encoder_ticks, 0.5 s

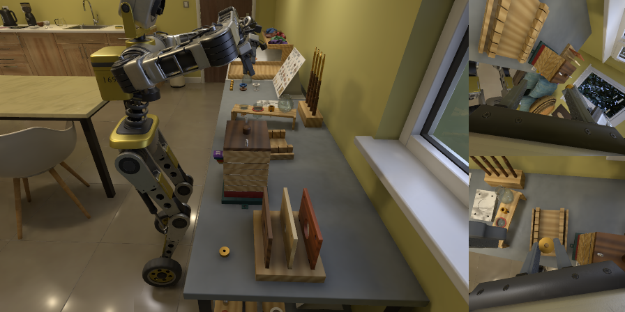R joints 109 21 -85 104 -94 88 -110, 446 -5 373, 41 11 -91, 25 -97 0, 27. L joints 89 49 -74 93 -53 76 59, 456 103 365, -8 -72 -68, 28 -68 68, 75. Torso joints 435. Base. Camera 300 -1038 653, 7 83 -55, 100 -8 0
3284,2285,1083,3235,984,3052,796,27,3062,2604,1208,3110,1441,2908,2719,75,435,0,0,2048

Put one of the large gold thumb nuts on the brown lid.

3285,2282,1082,3233,984,3053,797,0,3062,2606,1208,3111,1441,2906,2719,75,435,0,0,1902
